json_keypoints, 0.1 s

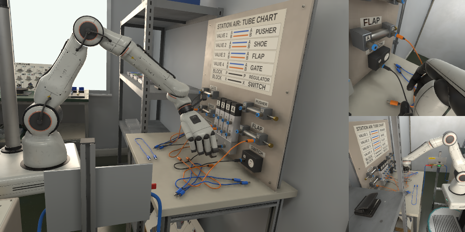R 655 -233 922, 30 -2 -95, -8 -100 -1, 17, tips 24 39 154, 24 94 157, 9 61 105, -14 57 94, -30 56 84. Base. Camera 74 -988 1311, 46 85 -24, 88 -46 8
{"arm": {"points": [618.8, -231.4, 1036.6, 656.3, -215.0, 922.3, 653.3, -251.9, 922.0], "thumb": [24.0, 39.3, 154.3], "index": [24.2, 93.8, 156.7], "middle": [8.8, 61.5, 105.2], "ring": [-13.8, 57.2, 93.7], "little": [-29.8, 55.5, 84.3]}, "base": [0.0, 0.0, 0.000]}

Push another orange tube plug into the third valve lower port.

{"arm": {"points": [622.3, -226.1, 1004.6, 657.7, -209.7, 889.6, 655.2, -246.3, 889.5], "thumb": [24.1, 39.3, 154.3], "index": [24.3, 94.1, 156.7], "middle": [8.7, 61.5, 105.4], "ring": [-13.9, 57.2, 93.3], "little": [-30.3, 55.6, 83.5]}, "base": [0.0, 0.1, 0.000]}
